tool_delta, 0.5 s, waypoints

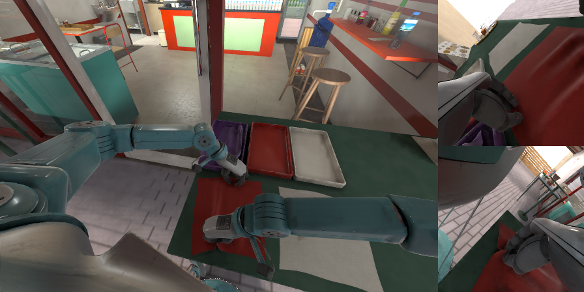R -2 522 129, 0 100 0, -98 0 21, 0, tips 17 44 121, 21 58 124, 4 58 124. L 52 521 318, 0 100 0, -98 0 21, 14, tips 15 -33 124, 21 -61 125, 4 -63 125. Base. Head 28 46. Camera 535, 0 72 69, 100 0 0

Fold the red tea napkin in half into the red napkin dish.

R500500502500500500500t500504499i500495499m500498500 L500500502500500500486t502484494i500510497m500506499 B500500500
